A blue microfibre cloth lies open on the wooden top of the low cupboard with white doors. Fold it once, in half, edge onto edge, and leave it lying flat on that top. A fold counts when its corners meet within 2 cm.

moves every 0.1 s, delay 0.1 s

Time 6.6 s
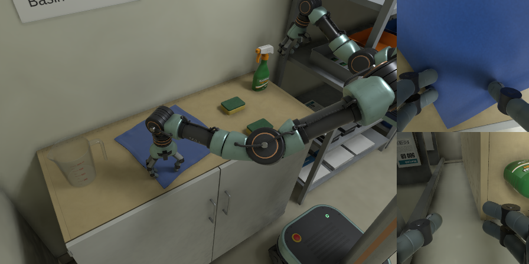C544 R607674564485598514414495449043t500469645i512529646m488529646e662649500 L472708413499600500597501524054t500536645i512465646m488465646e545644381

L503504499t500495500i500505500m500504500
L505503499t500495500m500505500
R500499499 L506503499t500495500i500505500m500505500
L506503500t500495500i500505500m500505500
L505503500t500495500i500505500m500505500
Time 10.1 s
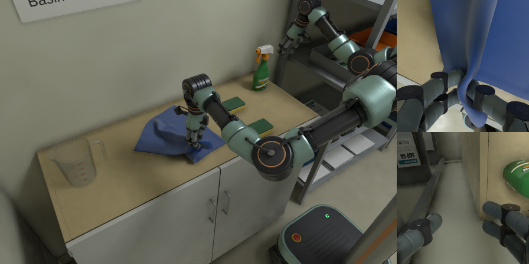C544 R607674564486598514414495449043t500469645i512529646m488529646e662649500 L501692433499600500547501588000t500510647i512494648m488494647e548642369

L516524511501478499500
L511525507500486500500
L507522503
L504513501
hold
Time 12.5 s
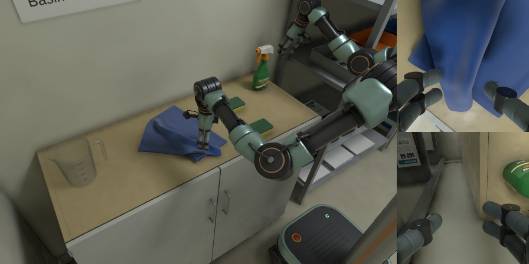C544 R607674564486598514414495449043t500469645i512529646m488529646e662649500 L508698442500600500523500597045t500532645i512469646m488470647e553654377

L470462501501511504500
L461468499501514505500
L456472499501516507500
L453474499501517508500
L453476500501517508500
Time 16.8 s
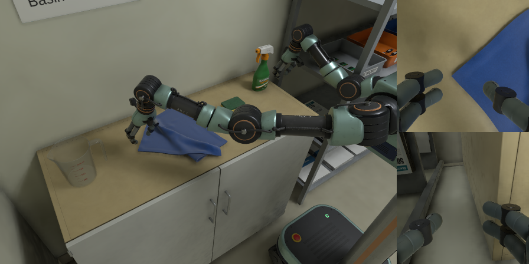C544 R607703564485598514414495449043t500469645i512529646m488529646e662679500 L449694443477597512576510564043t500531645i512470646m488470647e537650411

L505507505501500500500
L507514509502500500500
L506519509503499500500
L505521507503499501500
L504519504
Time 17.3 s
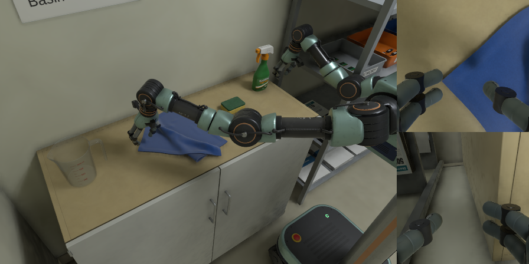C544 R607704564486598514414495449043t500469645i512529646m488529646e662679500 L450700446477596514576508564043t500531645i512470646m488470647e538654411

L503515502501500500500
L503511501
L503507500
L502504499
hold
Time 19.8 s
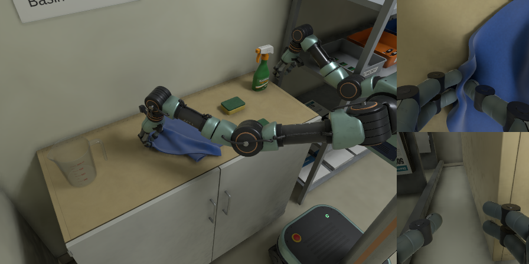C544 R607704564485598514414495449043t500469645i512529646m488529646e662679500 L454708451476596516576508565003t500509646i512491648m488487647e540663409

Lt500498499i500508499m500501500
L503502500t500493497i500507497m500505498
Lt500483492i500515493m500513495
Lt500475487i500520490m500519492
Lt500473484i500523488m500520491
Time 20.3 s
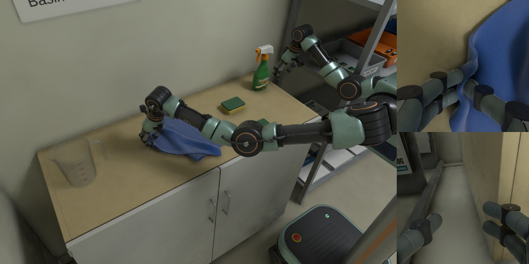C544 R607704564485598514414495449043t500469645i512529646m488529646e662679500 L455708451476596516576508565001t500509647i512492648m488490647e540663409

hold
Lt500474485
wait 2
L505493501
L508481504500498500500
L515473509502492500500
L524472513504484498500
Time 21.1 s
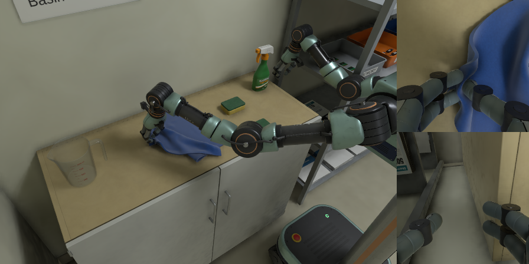C544 R606704564486598514414495449043t500469645i512529646m488529646e662679500 L456703452476596516574507567000t500508646i512492648m488491646e540664409

L530479520505480497500
L530488525506479497500
L527495532506478497500
L520499537505477497500
L513502540505477497500
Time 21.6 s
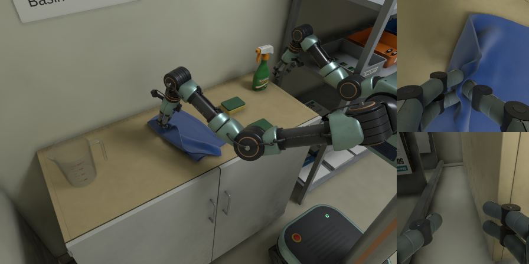C544 R607704564486598514414495449043t500469645i512529646m488529646e662679500 L470696466474595516545497589000t500507646i512492648m488491646e543670410

L509504541505478498500
L506507540506479498500
L504510539506479498500
L503511533504485499500
L503511527
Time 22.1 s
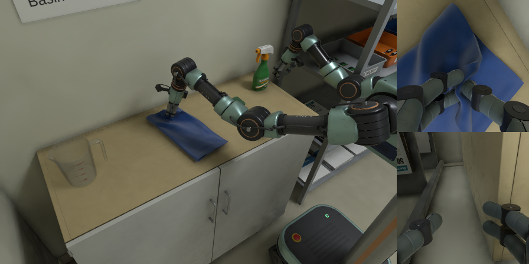C544 R607704564486598514414495449043t500469645i512529646m488529646e662679500 L472701487473595515506487599000t500507646i512493648m488491646e549666429

L502508516
hold
hold
hold
hold
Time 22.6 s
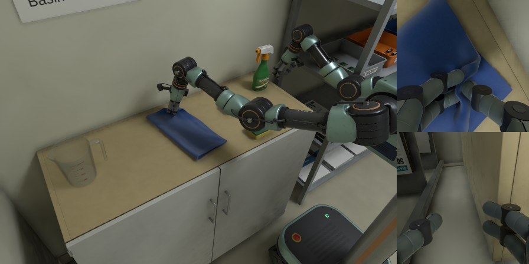C544 R607704564486598514414495449043t500469645i512529646m488529646e662679500 L472704493472595514504486599000t500507646i512493648m488491646e550662436

L502498503t500477487i500520490m500516493
L502498507t500492494i500506495m500504497
L503498507t500513499i500487498m500487500
L502498504t500520499i500484498m500480500
L502499502t500525500i500478499m500479500
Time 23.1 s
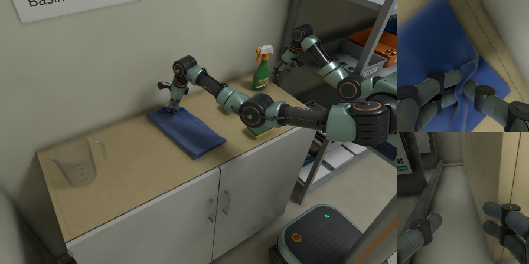C544 R607704564486598514414495449043t500469645i512529646m488529646e662679500 L473704496473595514504486599008t500512645i512488646m488486646e551659438

L502498502t500516500i500484500m500487500
L502498502t500507500i500491500m500495500
L502497503
L503496504
L503493504
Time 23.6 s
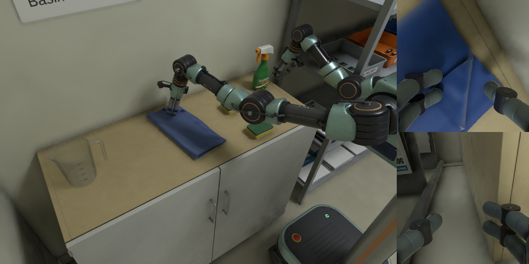C544 R607704564486598514414495449043t500469645i512529646m488529646e662679500 L472704497473595514504486599044t500531645i512470646m488470646e551657439

L502489503
L502486501
L502489500
hold
hold
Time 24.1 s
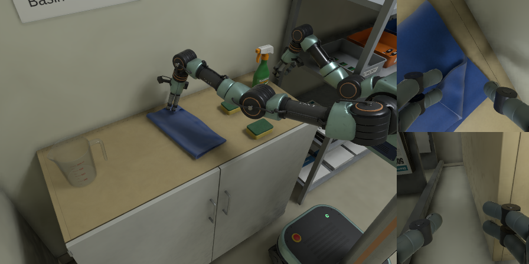C544 R607704564486598514414495449043t500469645i512529646m488529646e662679500 L472699499473595514504486599044t500531645i512470646m488470646e551652441

hold
R501495499e500495501 L503494498e500492501
R502489499e500488501 L503488498e500486501
R502481499e501481501 L503480498e500478502
R502476500e500476502 L503475498e500473502
R501471500e499473503 L503470499e500471502
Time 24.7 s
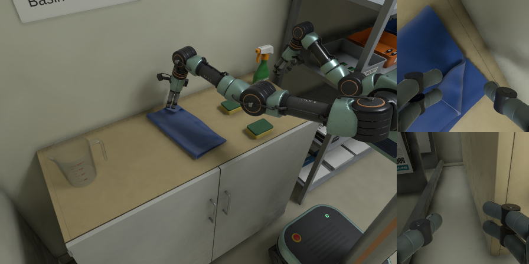C544 R607699564486598514414495449043t500469645i512529646m488529646e662675500 L472695499473595514504486599044t500531645i512470646m488470646e551648441

R501470500e499473503 L502470499e500471502
R501474499e500476502 L502474499e500473502
R502478499e500478502 L503478498e500475502
R502479499e500478501 L503478498e500476501
R502478500e501477502 L503477498e500474502
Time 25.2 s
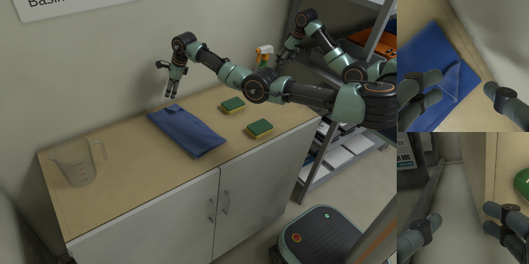C544 R607686564485598514414495449043t500469645i512529646m488529646e662662500 L472681499473595514504486599044t500531645i512470646m488470646e551635441

R501477499e500476502 L503476498e500473502
R502478499e500477502 L503477499e500474502
R501481499e501478501 L502480499e500475502
R502488500e501484501 L503487499e501481502
L503495498
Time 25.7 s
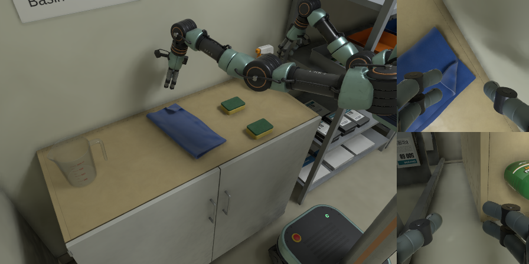C544 R607675564485598514414495449043t500469645i512529646m488529646e662651500 L472670499473595514504486599044t500531645i512470646m488470646e551624441

hold
hold
hold
hold
L503501494498505501500t500494500i500506500m500506500
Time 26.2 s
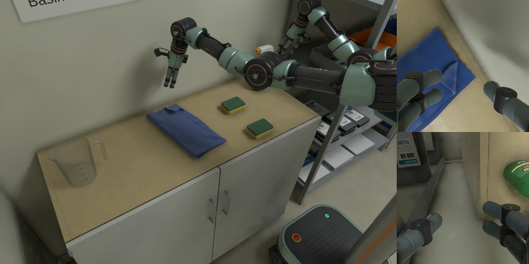C544 R607674564486598514414495449043t500469645i512529646m488529646e662649500 L472669499473595514504486599044t500531645i512470646m488470646e551623441

L503506489497511502500t500489500i500511500m500511500
R501499499 L503511487496514502500t500489500i500511500m500511500
L502513486495516503500t500489500i500511500m500511500
L502514486495518503500t500497500i500501500m500501500
L503514487495518503500t500494498i500504499m500504499
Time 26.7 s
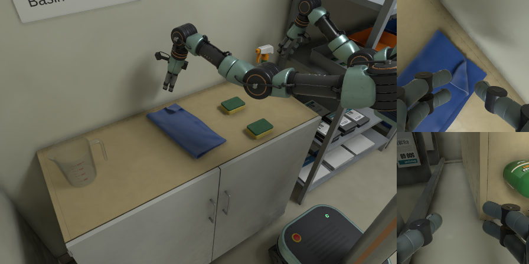C544 R607674564486598514414495449043t500469645i512529646m488529646e662649500 L472675494472595514527494596019t500518645i512482646m488482646e551633435

L503514488496517503500t500498500i500502500m500503500
L502516489495517503500t500497501i500504501
L501516490495517503500t500498501i500503501m500503501
L502516491495518503500i500504500m500503500
L502516491496518503500t500492497i500507498m500507498
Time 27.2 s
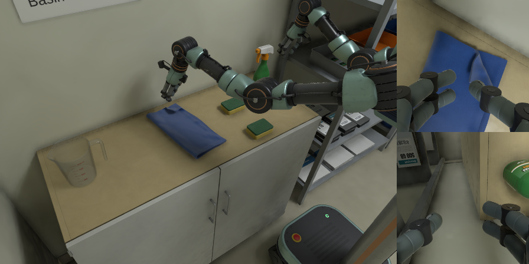C544 R607674564486598514414495449043t500469645i512529646m488529646e662649500 L473683489472595515553503585013t500515645i512485647m488485646e551639431

L502516492496517503500t500499500i500502500m500502500
L502517493495517503500t500494498i500505499m500504499
L502518494495518503500t500503502i500499501m500499501
L502517495495517503500m500499501
L502517496496516503500
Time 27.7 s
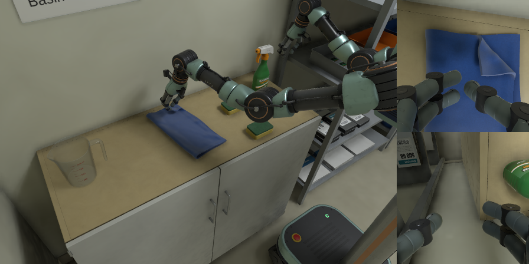C544 R607674564486598514414495449043t500469645i512529646m488529646e662649500 L473693485472595516577513562002t500510644i512490646m488490646e552645426

L502517497496514503500
L502517498497511503500i500499500
L502516499498507501500
L502514499
L502506500
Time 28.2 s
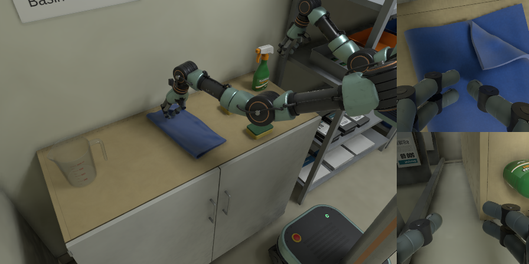C544 R607674564486598514414495449043t500469645i512529646m488529646e662649500 L473703484472595516589519542008t500513646i512488647m488488647e553647426

L502502500
hold
hold
hold
hold
L502498505502500503500
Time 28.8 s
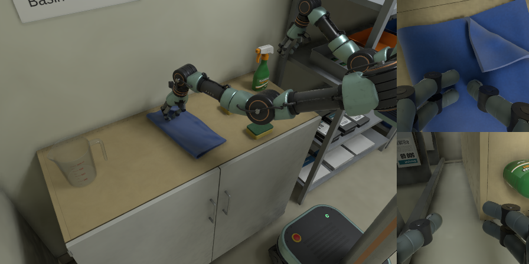C544 R607674564486598514414495449043t500469645i512529646m488529646e662649500 L473705484472595516589519542008t500513646i512488647m488488647e553647426

L502498511503500505500
L503497514503500506500
L504496515504500506500
L504495514504500506500
L504495513503500506500
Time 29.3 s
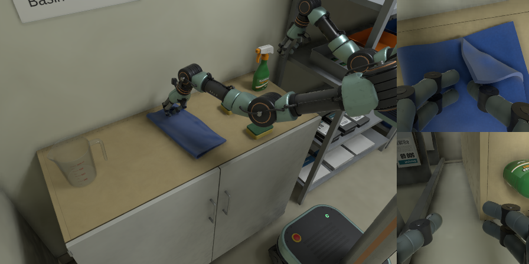C544 R607674564486598514414495449043t500469645i512529646m488529646e662649500 L473705491464591521587525543008t500513646i512488647m488488647e556650427

L504494514503500506500
L504494514503500506500
L504494514504500506500
L504494513504500506500
L503489512503500505500
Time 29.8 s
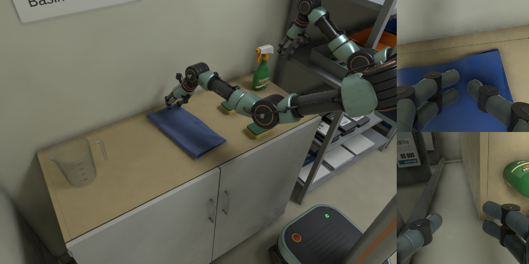C544 R607674564486598514414495449043t500469645i512529646m488529646e662649500 L474702499454585526584531544008t500513646i512488647m488488647e559653429

L504483510502500504500
L508471504
L512462496
L514458490497500495500
L517460486494500489500
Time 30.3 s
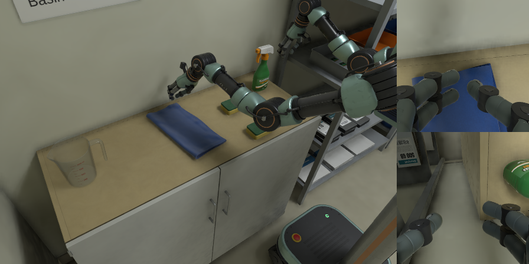C544 R607674564486598514414495449043t500469645i512529646m488529646e662649500 L478687500452584527583533545008t500513646i512488647m488488647e560655428

L520461485492500486500
L521465484492500486500
L520470486493500488500
L516478488495500491500
L510488493497500495500
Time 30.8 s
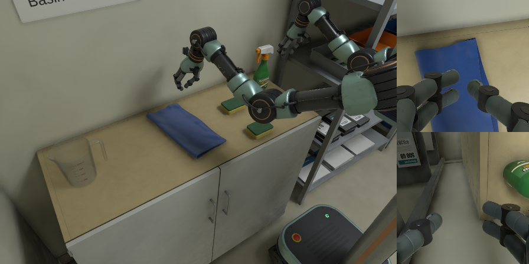C544 R607674564486598514414495449043t500469645i512529646m488529646e662649500 L487672493470594517589521542008t500513646i512488647m488488647e556648430

hold
L502499499
hold
Lt500504500i500496500m500496500
Lt500512500i500488500m500487500
Lt500517500i500483500m500482500
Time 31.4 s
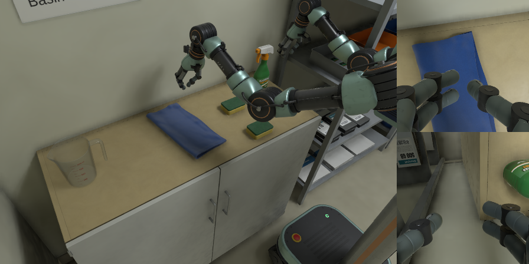C544 R607674564486598514414495449043t500469645i512529646m488529646e662649500 L489671492473595516589519541009t500514646i512487647m488488647e555647430

hold
hold
Li500496500
hold
hold
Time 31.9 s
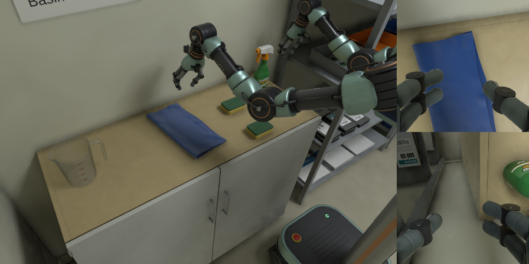C544 R607674564486598514414495449043t500469645i512529646m488529646e662649500 L489671492473595515589519541044t500531646i512470647m488470647e555647430

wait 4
L501498500
hold
hold
L501499499
hold
hold
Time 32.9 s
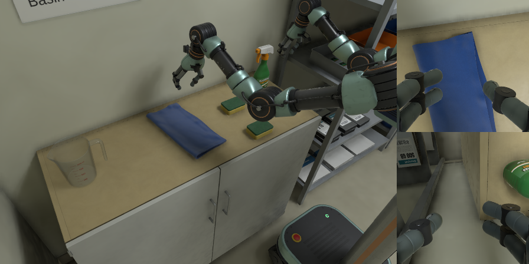C544 R607674564486598514414495449043t500469645i512529646m488529646e662649500 L489671492473595516589519541044t500531646i512470647m488470647e555646430

hold
hold
hold
hold
hold
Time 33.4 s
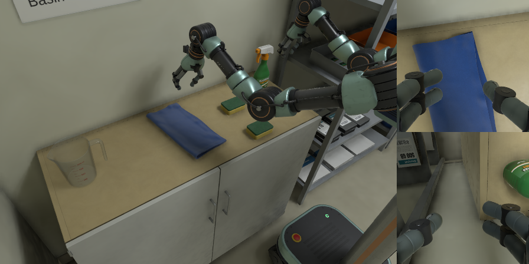C544 R607674564486598514414495449043t500469645i512529646m488529646e662649500 L488671492473595516589519541044t500531646i512470647m488470647e555646430

done
